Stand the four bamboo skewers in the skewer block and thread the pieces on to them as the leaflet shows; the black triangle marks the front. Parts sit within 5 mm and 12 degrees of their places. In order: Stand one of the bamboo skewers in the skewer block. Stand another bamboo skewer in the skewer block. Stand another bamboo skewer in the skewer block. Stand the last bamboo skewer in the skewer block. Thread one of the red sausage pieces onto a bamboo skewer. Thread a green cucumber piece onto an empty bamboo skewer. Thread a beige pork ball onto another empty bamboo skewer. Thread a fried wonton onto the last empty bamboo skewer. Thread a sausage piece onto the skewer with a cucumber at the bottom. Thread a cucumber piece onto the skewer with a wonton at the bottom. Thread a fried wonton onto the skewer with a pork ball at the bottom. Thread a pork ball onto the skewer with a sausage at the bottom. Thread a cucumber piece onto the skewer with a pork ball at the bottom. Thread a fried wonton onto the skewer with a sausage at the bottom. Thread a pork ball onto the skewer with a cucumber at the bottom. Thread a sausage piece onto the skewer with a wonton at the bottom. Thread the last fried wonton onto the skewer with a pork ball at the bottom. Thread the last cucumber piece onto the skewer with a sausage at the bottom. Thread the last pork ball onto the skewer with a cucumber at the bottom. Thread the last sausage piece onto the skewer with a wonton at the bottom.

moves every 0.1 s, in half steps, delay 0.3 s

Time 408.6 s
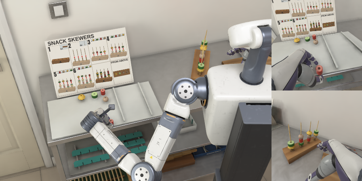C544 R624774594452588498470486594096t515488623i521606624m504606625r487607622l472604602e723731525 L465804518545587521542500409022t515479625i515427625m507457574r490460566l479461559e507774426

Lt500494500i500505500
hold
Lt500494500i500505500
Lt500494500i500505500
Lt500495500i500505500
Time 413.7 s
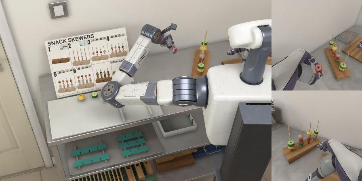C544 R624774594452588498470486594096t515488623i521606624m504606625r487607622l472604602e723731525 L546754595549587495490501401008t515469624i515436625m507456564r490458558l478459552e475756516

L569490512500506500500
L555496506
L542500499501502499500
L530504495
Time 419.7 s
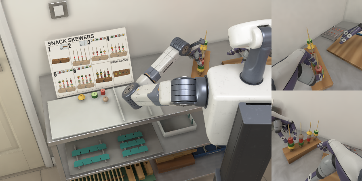C544 R624774594452588498470486594096t515488623i521606624m504606625r487607622l472604602e723731525 L581778598549587490479501402017t515475625i515430625m507456566r490459559l478459553e496770527

L492500503m500500502r500500502l500500502
L480498506m500500502r500500502
L469494509
L462492508r500501502l501501502
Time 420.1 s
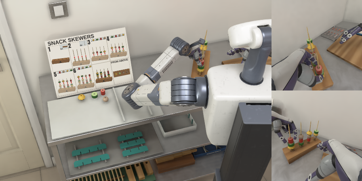C544 R624774594452588498470486594096t515488623i521606624m504606625r487607622l472604602e723731525 L581778598549587490479501402019t515477625i515429625m506457573r490459564l478459557e495770527

L459490505
L459488502
L462486499
L469486498
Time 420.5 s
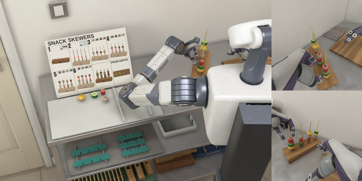C544 R624774594452588498470486594096t515488623i521606624m504606625r487607622l472604602e723731525 L574777600549587490479501402019t515477625i515429625m506457574r490460566l479460559e492769525

L476488496
L486494497
L496498499
hold
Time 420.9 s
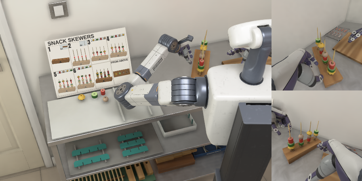C544 R624774594452588498470486594096t515488623i521606624m504606625r487607622l472604602e723731525 L567774599549587490479501402019t515477625i515429625m506457574r490460566l479461559e487766523

hold
L494500497t500507500i500493500
L486498495
L477498489500498500500i500494500
L469500486t500503500
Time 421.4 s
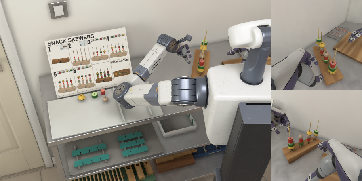C544 R624774594452588498470486594096t515488623i521606624m504606625r487607622l472604602e723731525 L566774599549587490479501402019t515477625i515429625m506457574r490460566l479461559e486765522

L460500481499498501500
L449498478500496500500
L437498475499496499500
L429496478500496500500
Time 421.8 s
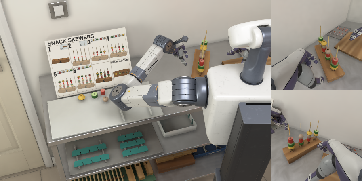C544 R624774594452588498470486594096t515488623i521606624m504606625r487607622l472604602e723731525 L560773596549587491480501402030t515484625i515422625m506457574r490460566l479461559e482764518

L419496483500494500500
L412496487500492500500
L411494491500490500500
L411494494500488500500
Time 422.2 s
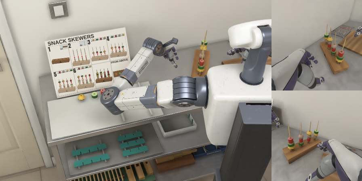C544 R624774594452588498470486594096t515488623i521606624m504606625r487607622l472604602e723731525 L546773592549587492483501401030t515485625i515422625m506457574r490460566l479461559e473759508

L411496494499488499500
L411498494499488499500
L411498491499486501500
L418498487499486501500e480442452
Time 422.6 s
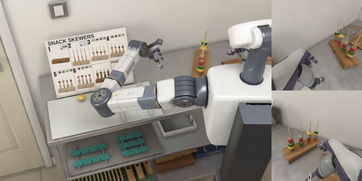C544 R624774594452588498470486594096t515488623i521606624m504606625r487607622l472604602e723731525 L527772590550587496491501400030t515485625i515422625m506457574r490460566l479461559e465749496

L429498481500486500500e495492451
L439502474500486500500e509544450
L436508468500484500500
L427508463500482500500
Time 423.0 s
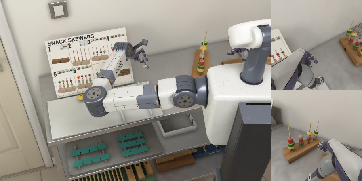C544 R624774594452588498470486594096t515488623i521606624m504606625r487607622l472604602e723731525 L508771588550587501501500400030t515485625i515422625m506457574r490460566l479461559e459736485

L420508456499478501500
L422508454499476501500
L423510456499476501500
L423510459499476501500
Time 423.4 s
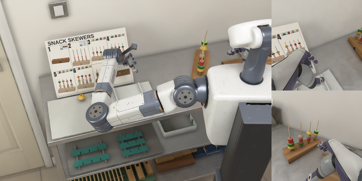C544 R624774594452588498470486594096t515488623i521606624m504606625r487607622l472604602e723731525 L493772581550586508514500401030t515485625i515422625m506457574r490460566l479461559e462747474

L420512464500476500500
L418514473500478500500e512514473
L416518480499480501500
L415518484499480501500
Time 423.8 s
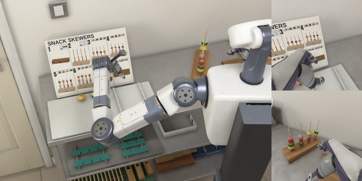C544 R624774594452588498470486594096t515488623i521606624m504606625r487607622l472604602e723731525 L476774572547587516532500405030t515485625i515422625m506457574r490460566l479461559e468756463

L414520486500478500500
L414522486500478500500
L415524484500480500500
L416528486500484500500e499496504
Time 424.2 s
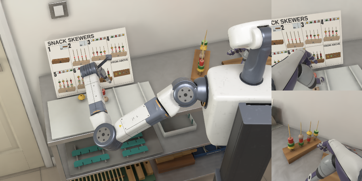C544 R624774594452588498470486594096t515488623i521606624m504606625r487607622l472604602e723732525 L457778567544587523547500412030t515485625i515422625m506457574r490460566l479461559e470759458

L419530485499488501500
L423532481499490501500
L432534478
L445538479501496501500
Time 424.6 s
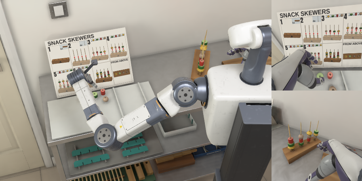C544 R624774594452588498470486594096t515488623i521606624m504606625r487607622l472604602e723731525 L439783564541586529558500419030t515485625i515422625m506457574r490460566l479461559e471760458

L460538486
L474536492
L484530496
L490524496
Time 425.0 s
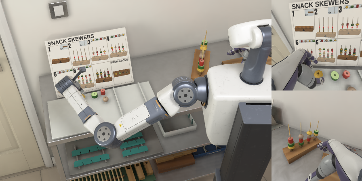C544 R624774594452588498470486594096t515488623i521606624m504606625r487607622l472604602e723731525 L425791560540586531561500421030t515485625i515422625m506457574r490460566l479461559e470760461

L494518497
hold
L500502500
hold
